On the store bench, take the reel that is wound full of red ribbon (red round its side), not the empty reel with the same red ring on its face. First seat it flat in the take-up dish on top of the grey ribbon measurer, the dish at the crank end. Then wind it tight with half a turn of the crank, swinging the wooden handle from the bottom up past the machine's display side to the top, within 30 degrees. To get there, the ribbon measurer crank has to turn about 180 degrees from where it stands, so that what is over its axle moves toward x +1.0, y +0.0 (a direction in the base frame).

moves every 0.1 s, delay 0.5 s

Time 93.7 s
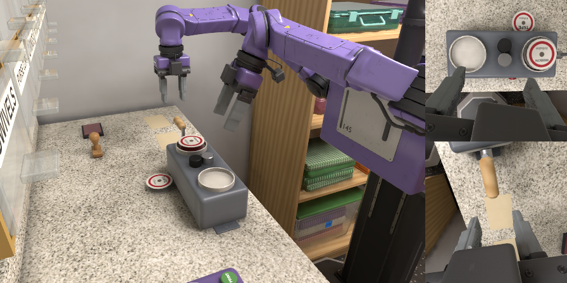C528 R466585483499600499408499461046e533537535 L502577426462592491478500598085e578542369

hold
hold
hold
hold
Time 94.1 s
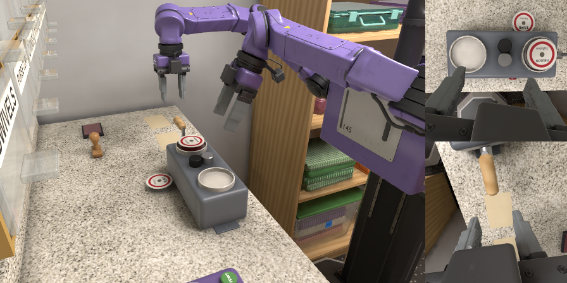C528 R466585484499600499408499461046e533537534 L502577426462592491478500598085e578542369

hold
hold
hold
hold
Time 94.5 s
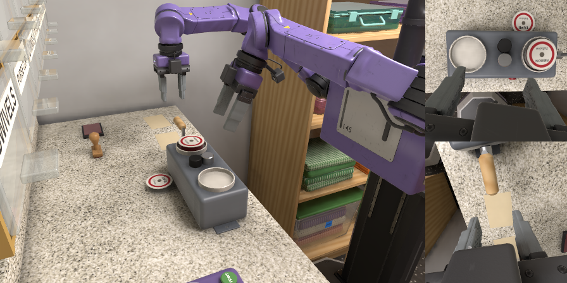C528 R466585484499600500408499461046e533537534 L502577426462592491478500598085e578542369

hold
hold
hold
hold
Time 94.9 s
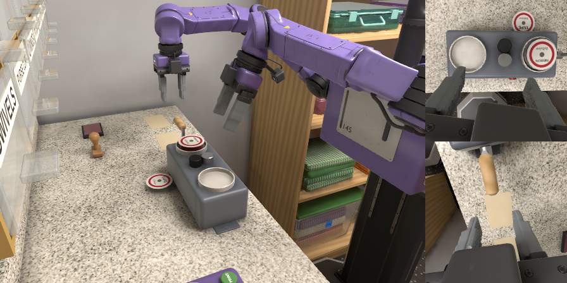C528 R466585484499600500408499461046e533537534 L502577426462592491478500598085e578542369

done
